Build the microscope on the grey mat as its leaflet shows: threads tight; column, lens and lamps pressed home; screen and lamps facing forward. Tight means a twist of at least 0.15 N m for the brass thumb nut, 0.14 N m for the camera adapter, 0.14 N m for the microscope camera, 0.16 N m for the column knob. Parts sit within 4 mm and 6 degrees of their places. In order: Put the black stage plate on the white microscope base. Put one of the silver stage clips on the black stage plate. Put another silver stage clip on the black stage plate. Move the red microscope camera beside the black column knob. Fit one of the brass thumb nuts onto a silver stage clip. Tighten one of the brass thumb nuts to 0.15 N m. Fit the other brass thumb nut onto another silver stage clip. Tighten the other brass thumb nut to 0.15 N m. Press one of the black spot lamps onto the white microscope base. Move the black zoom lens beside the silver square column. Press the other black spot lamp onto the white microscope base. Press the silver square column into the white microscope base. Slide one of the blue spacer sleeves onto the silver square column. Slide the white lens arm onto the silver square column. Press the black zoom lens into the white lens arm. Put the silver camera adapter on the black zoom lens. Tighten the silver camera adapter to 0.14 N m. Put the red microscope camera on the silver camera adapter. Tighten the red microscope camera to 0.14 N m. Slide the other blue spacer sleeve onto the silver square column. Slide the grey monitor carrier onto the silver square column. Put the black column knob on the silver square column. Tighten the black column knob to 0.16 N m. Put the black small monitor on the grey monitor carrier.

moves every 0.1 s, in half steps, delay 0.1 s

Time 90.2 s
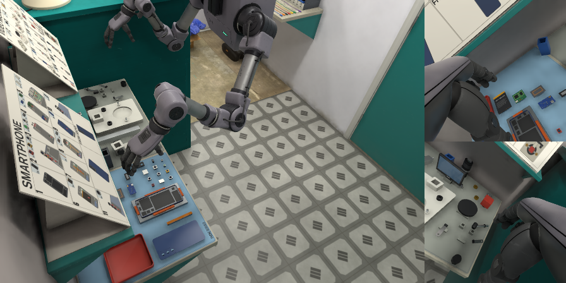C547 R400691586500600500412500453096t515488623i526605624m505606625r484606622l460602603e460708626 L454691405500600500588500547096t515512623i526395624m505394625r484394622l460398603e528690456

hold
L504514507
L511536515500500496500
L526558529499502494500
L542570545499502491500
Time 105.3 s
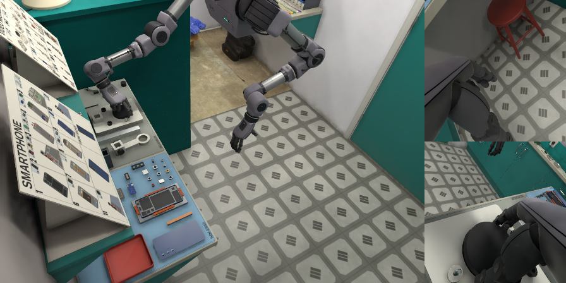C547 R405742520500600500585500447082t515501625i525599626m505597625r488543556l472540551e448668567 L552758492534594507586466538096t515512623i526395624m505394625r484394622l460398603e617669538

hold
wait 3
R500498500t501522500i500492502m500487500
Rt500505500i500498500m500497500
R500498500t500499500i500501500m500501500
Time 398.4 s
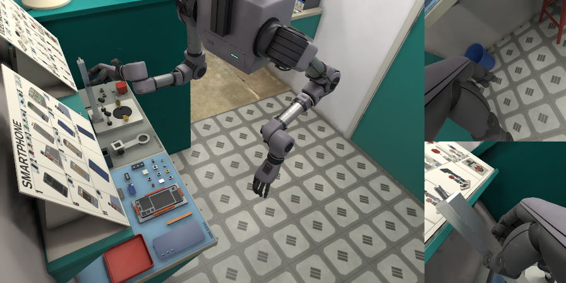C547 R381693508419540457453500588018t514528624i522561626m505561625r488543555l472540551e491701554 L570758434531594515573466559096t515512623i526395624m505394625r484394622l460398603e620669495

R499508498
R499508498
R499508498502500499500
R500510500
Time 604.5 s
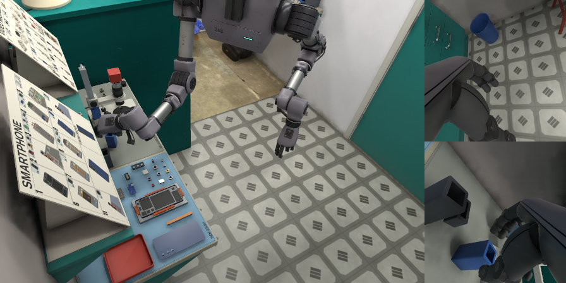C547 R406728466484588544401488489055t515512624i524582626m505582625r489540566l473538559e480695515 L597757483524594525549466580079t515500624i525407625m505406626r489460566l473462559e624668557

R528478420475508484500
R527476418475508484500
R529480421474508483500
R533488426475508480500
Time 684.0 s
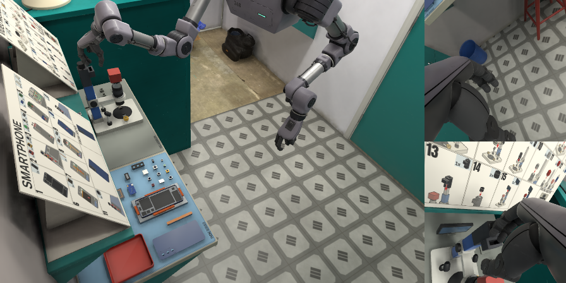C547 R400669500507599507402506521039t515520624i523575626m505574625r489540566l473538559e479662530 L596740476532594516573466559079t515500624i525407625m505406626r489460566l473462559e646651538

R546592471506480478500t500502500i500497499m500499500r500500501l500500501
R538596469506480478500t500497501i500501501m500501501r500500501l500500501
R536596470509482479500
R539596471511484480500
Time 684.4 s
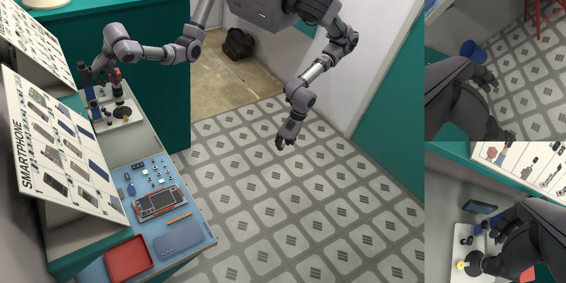C547 R410689494521597515402520506034t515523624i523572625m505572625r489540566l473538560e486665531 L596740476531594516573466559079t515500624i525407625m505406626r489460566l473462559e646651538

R541596472512484481500t500499500
R547594473513482483500
R551588476512482484500
R546566480509486488500
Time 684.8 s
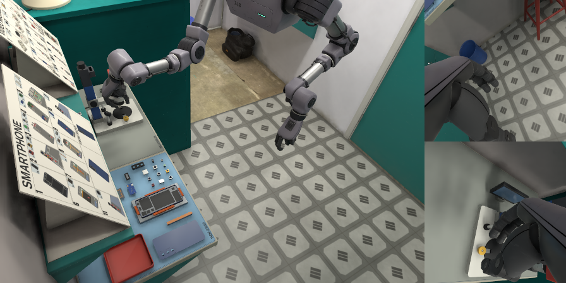C547 R420710488531591528406534496035t515522624i523572626m505572625r489540566l473538560e490665528 L596740476531594515573466559079t515500624i525407625m505406626r489460566l473462559e646651538

R533540490505490493500
R519520496501494495500
R506506499
hold
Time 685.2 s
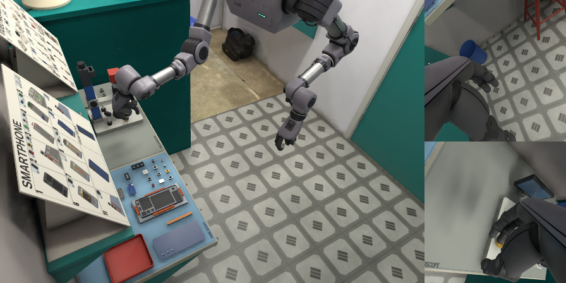C547 R427718486535588534408539492035t515522624i523572626m505572625r489540566l473538560e492665528 L596740476531594516573466559079t515500624i525407625m505406626r489460566l473462559e646651538

hold
B500499501
B502494509
B505484525
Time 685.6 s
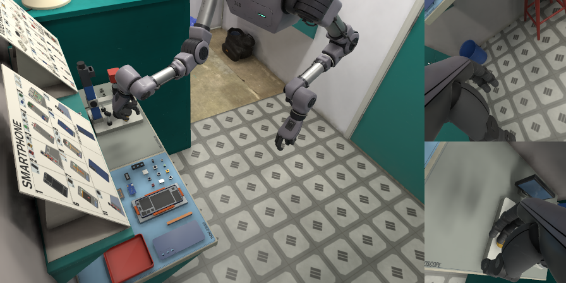C547 R427717485534588534408539491035t515522624i523572626m505572625r489540566l473538560e491665528 L596740477531594516572466560079t515500624i525407625m505406626r489460566l473462559e645651539

B509474541
B512465555
B514460562
B516458566
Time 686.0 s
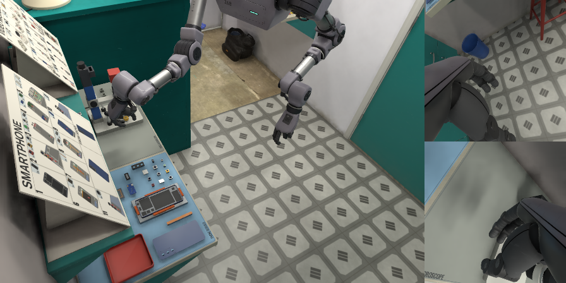C547 R424717472529588539411539477035t515522624i523572626m505572625r489540566l473538560e481665524 L592740490528594520563466570079t515500624i525407625m505406626r489460566l473462559e632651559

B515460563
B513465555
B509474541
B506484526
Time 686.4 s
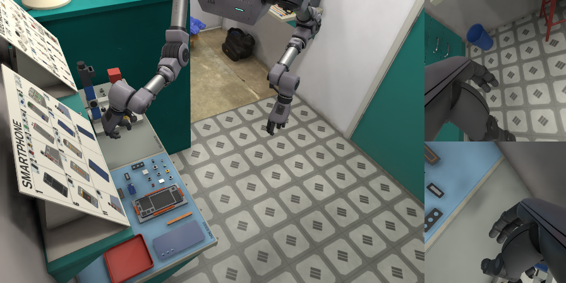C547 R423717458522588543416539463035t515522624i523572626m505572625r489540566l473538560e471665518 L586740504524594525550466580079t515500624i525407625m505406626r489460566l473462559e614651578

B502495509
hold
hold
hold
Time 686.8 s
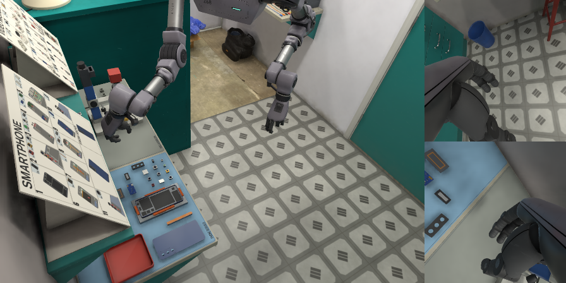C547 R423717456521588543417539461035t515522624i523572626m505572625r489540566l473538560e470665517 L586740505524594525549466580079t515500624i525407625m505406626r489460566l473462559e612651579

hold
hold
R482492505503500505500
R460484514504498511500
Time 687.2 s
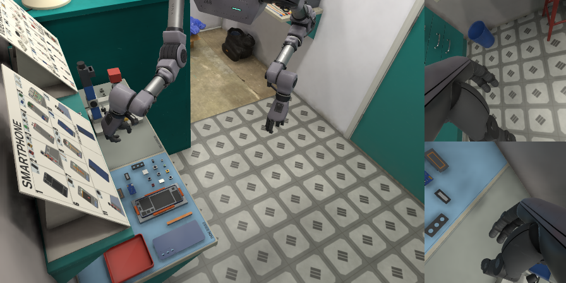C547 R422717457520588544416538461035t515522624i523572626m505572625r489540566l473538560e470665517 L586740505524594525549466580079t515500624i525407625m505406626r489460566l473462559e612651579

R435492523505498518500
R418508533509498525500
R410518540513496527500
R414518540514494529500
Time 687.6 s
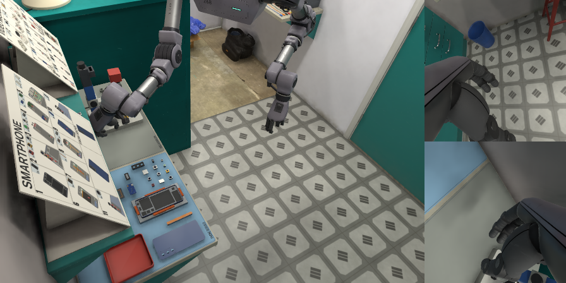C547 R404717464504587550411527462035t515522624i523572626m505572625r489540566l473538560e463666520 L586740505524594525549466580079t515500624i525407625m505406626r489460566l473462559e612651579

R422518540513494531500
R426518540513492534500
R429516536513490531500
R426512531513488531500
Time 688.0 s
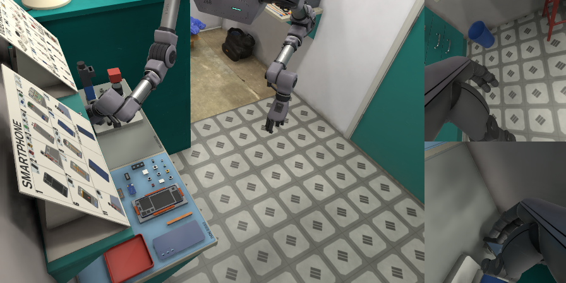C547 R387721472482579558409510459035t515522624i523572626m505572625r489540566l473538560e457669524 L586740505524594525549466580079t515500624i525407625m505406626r489460566l473462559e612651579

R418508531512488525500
R414508535510490517500
R431502537506494510500
R459500533
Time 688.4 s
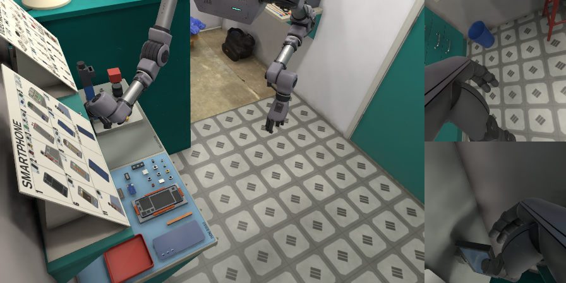C547 R369721480467571562412500453035t515522624i523572626m505572625r489540566l473538560e449669528 L585740505524594525549466580079t515500624i525407625m505406626r489460566l473462559e612651579

R486502520
hold
R499498498
hold
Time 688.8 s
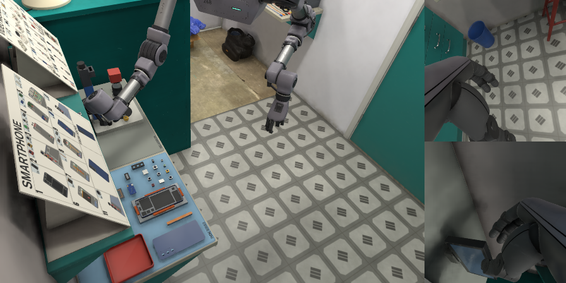C547 R367722482467571562412500453035t515522624i523572626m505572625r489540566l473538560e448670530 L586740505524594525549466580079t515500624i525407625m505406626r489460566l473462559e612651579

R499502503
R493516516
R485532527
R484536532
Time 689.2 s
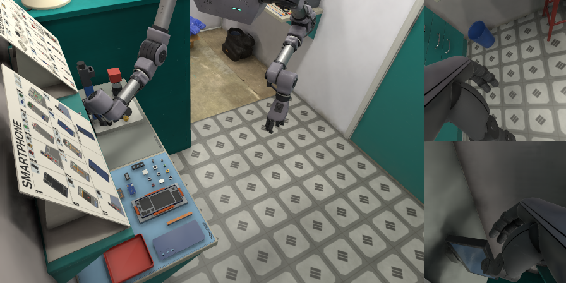C547 R366725485467571562412500453035t515522624i523572626m505572625r489540566l473538560e447671532 L586740504524594525549466580079t515500624i525407625m505406626r489460566l473462559e612651579

R486530529501500502500t500501500i500497500m500498500
R488526523t500505500i499494500m500495500
R491520517i499493500m500495500
R495510507t500504500i499493500m500495500
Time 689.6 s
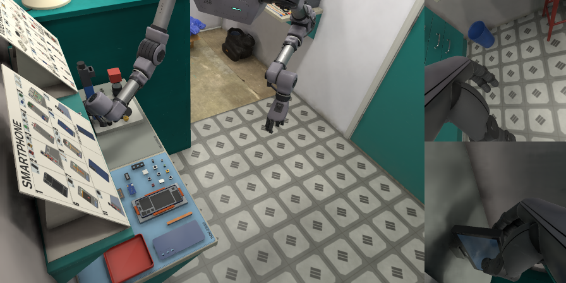C547 R363731490466570562412500453027t515525624i522567626m505568625r489540566l473538560e446672535 L586740505524594525549466580079t515500624i525407625m505406626r489460566l473462559e612651579

Rt500504500i499493499m500495500
Ri499493499m500495500
Rt500504500i499494500m500495500
Rt500504500m500495500
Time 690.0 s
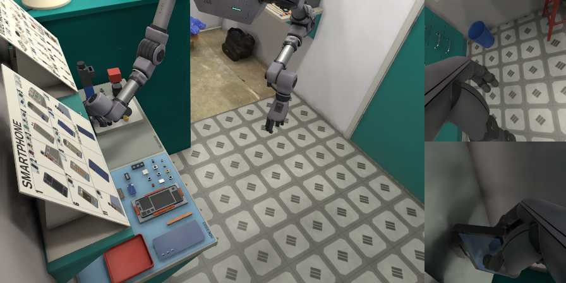C547 R363731491466570562412500453017t515529624i522559625m505562625r489540566l473538560e446672535 L586740505524594525549466580079t515500624i525407625m505406626r489460566l473462559e612651579

Rt500504500i500495500m500495500
Rt500504500i500500499m500495500
Rt500499500m500494500
Rt500502499i500497499m500499499
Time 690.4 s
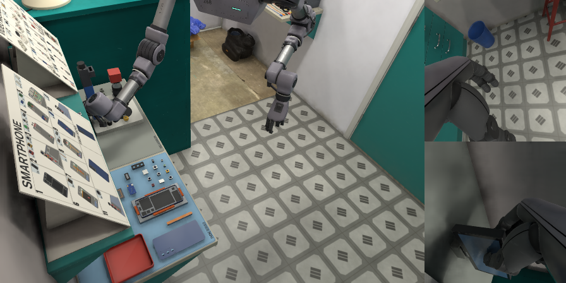C547 R363731491466570562412500453012t515531625i521558625m505557626r489540566l473538560e446672535 L586740504524594525549466580079t515500624i525407625m505406626r489460566l473462559e612651579

Rt501514496i499491498m500494497r500500498l500500498
Rt503526491i499486496m500490494r500500497
R501502502t504532486i499483493m500486492l500500497
Rt504531487r500500497
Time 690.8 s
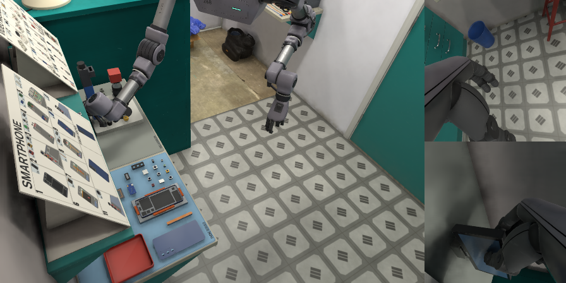C547 R363731491466570562412499453008t515533624i521556626m505556625r489540564l473538557e446672535 L585740504524594525549466580079t515500624i525407625m505406626r489460566l473462559e612651579

Ri499482493r500500497l500500498
Rm500486493l500500498
Rr500500497l500500498
R501488502
R501464502r500501497l500501498
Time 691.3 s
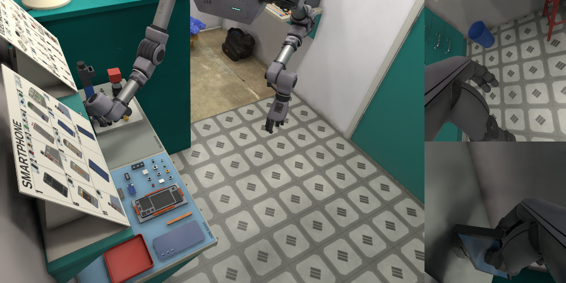C547 R363730491466571562412500453008t515533624i521556626m505556625r489540560l473538555e446672535 L585740504524594525549466580079t515500624i525407625m505406626r489460566l473462559e612651579

R512452493498492497500
R533454474495480491500
R555464466490470487500m500484491r500501498l500501498
R569476463488468486500
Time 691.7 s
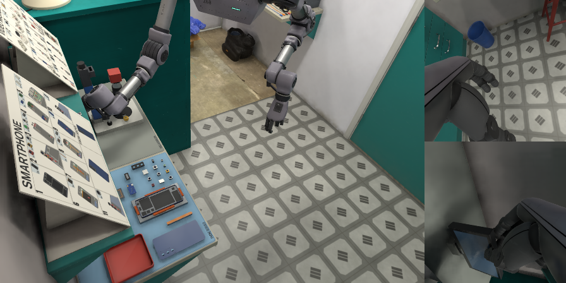C547 R367724489462574555419502442007t516540623i522564628m505559627r488541557l473539553e451677542 L584740505524594525549466580079t515500624i525407625m505406626r489460566l473462559e612651579

R581484465487466485500
R585494479488466484500t500506497m500494497r500501499l500501499
R581490493488466484500t500504498i498474490m500497499l500501499
R477500504502510503500t501506498i498476491
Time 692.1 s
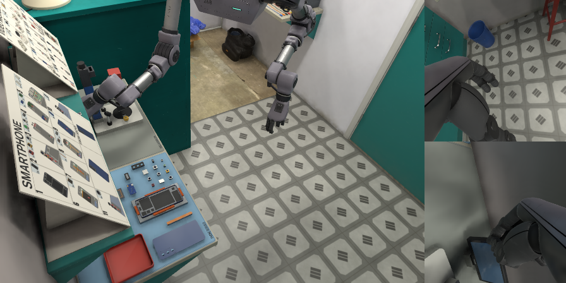C547 R383720483459583538436504423000t517556616i521559627m505543619r488543556l472540551e462682550 L586740505524594525549465580079t515500624i525407625m505406626r489460566l473462559e612651579

R450508506508522509500t501507497
Rt501508497m500498500
Rt501509496i498476490m500497499
R503502501m500497499
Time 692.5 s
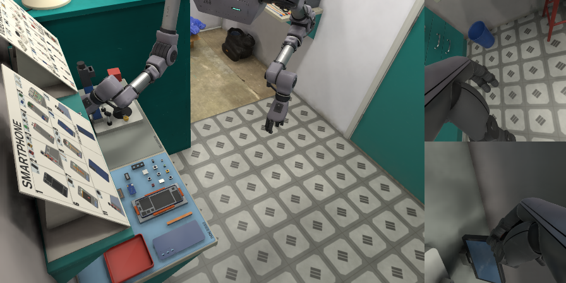C547 R377722484460580545429504430000t517555617i521559627m505542619r488543556l472540551e458680547 L586740505524594525549466580078t515500624i525407625m505406626r489460566l473462559e612651579

Ri498475490
R496496498501502502500t501508496i498479492m500498499
R497488495502506503500t500496502i499489496m500508503r500499503l500499502
R501488490502512508500t498478507i500503498m500519505r500499506l500499504
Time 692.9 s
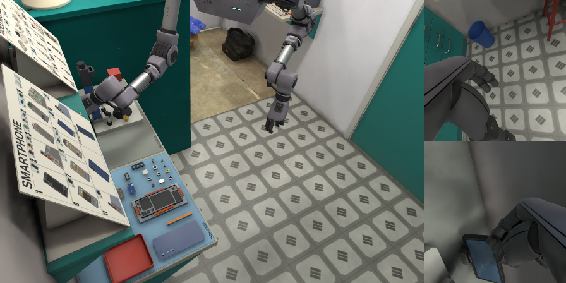C547 R376720484459579546428503431000t517555617i521559627m505542619r488542556l472540551e458679545 L586740505524594525549466580078t515500624i525407625m505406626r489460566l473462559e612651579

R516512488504516519500t499472507i501511499m500529506r500498509l501498508
R518526487507520524500t498471507r500498507l501498506
R477508481508526514500t499482502i501511499r500499505l500499504
R435484480507528500500l500500502
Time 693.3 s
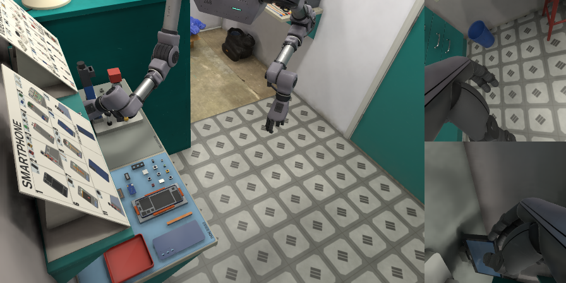C547 R377723481458572556418496443030t516526624i522570626m505570625r489540565l473538559e457676537 L586740505525594525549466580078t515500624i525407625m505406626r489460566l473462559e612651579

R429486497505522497500i500502499l500500501 L494500497
R461506516502512496500m500501500
R488512516
hold
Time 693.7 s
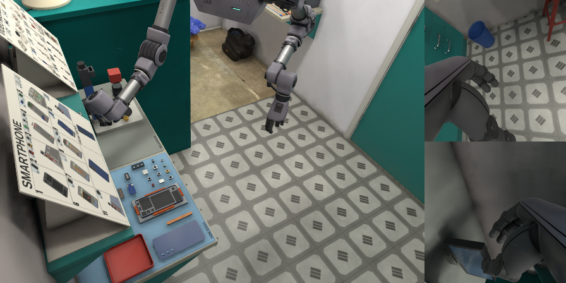C547 R367722483466571562412499453035t515522624i523572625m505572626r489540566l473538560e448670530 L586740505524594525549466580078t515500624i525407625m505406626r489460566l473462559e612651579

R499498498500500500500
hold
R498506504
R493520516
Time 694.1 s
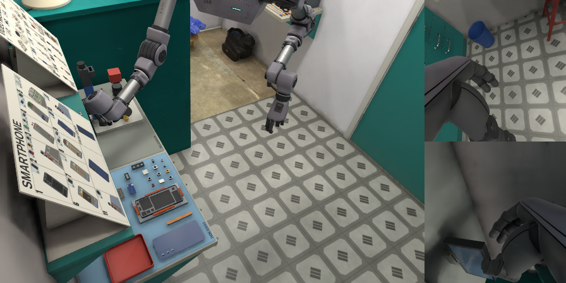C547 R367722482466571562412499453035t515522624i523572625m505572626r489540566l473538560e448670530 L586740504524594525549466580078t515500624i525407625m505406626r489460566l473462559e612651579

R486532529
R487536533
R488530528t500502500i500498500m500497499
R491524521t500504500i500496500m500495499
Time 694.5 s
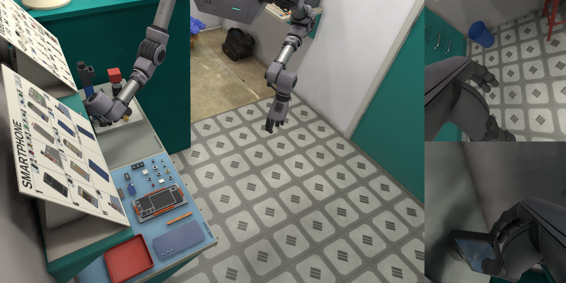C547 R364729489466571562412499453034t515522624i523571625m505572625r489540566l473538560e446671534 L585740504524594525549466580078t515500624i525407625m505406626r489460566l473462559e612651579

R493516516m500495500
R495508507t500504500i500496500m500496500
Rt500503500i500496500m500496500
R500500500t500503500i500496500m500495500
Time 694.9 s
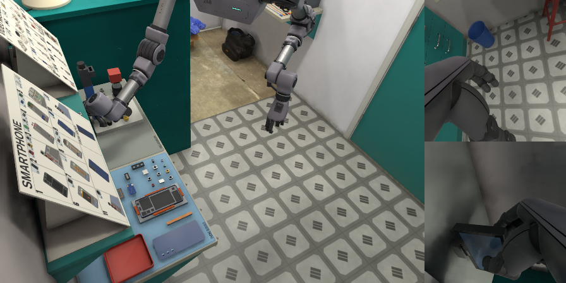C547 R363731491466571562412499453024t515527624i522566625m505566625r489540566l473538560e446672535 L585740504524594525549466580078t515500624i525407625m505406626r489460566l473462559e612651579

Rt500503500i500496500
Rt500503500i500496500m500496500
Rt500503500i500496500m500495500
Rt500503500i500496500
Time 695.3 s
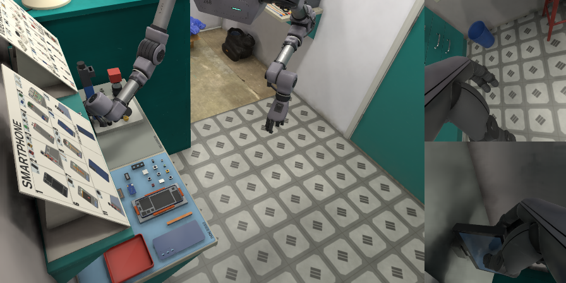C547 R363731491466571562412499453016t515530624i522561625m505561625r489540566l473538560e446672535 L585740504524594525549466580078t515500624i525407625m505406626r489460566l473462559e612651579

Rt500503500i500496500m500495500
Rt500504500i500496500m500498500
Rt500499500i500495500m500501500
R499500498t500503499i500499499m500498499
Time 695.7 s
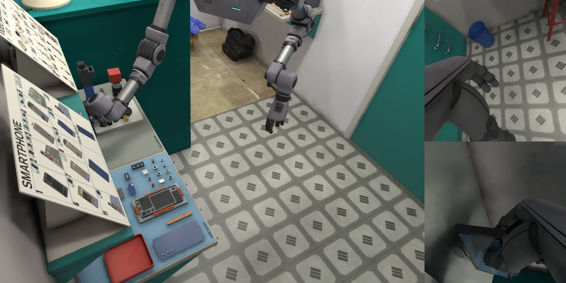C547 R363731491466571562412499453012t515531625i521558626m505558626r489540566l473538560e446672535 L585740504524594525549466580078t515500624i525407625m505406626r489460566l473462559e612651579

Rt501515495i500494497m500492496r500500498l500500498
Rt503527490i499489495m500487494r500500497
Rt504530487i499486494m500486493l500500497
Rm500486493r500500497
